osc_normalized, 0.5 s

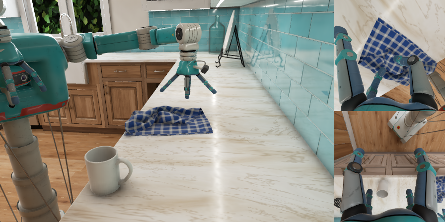R 419 1 233, 0 0 -100, 0 100 0, 126, tips 0 -73 123, 72 0 123, 0 72 123, -72 0 123. L 479 536 134, -1 -1 -100, 70 -71 0, 29, tips 0 21 123, 96 0 109, 0 -21 123, -96 0 108. Camera 1141 -23 401, -77 53 -36, 58 81 -3

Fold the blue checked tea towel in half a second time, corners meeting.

[0.003, 0.000, -0.001, 0.000, 0.000, 0.000, -1.00, 0.000, 0.000, 0.000, 0.000, 0.000, 0.000, 0.000, 0.000, 0.000, 0.000, 0.000, 0.000, 0.112, 0.268, -0.011, 0.004, 0.001, 0.386, 0.54, 0.000, 0.000, 0.000, 0.000, 0.000, 0.000, 0.000, 0.000, 0.000, 0.000, 0.000, 0.000]
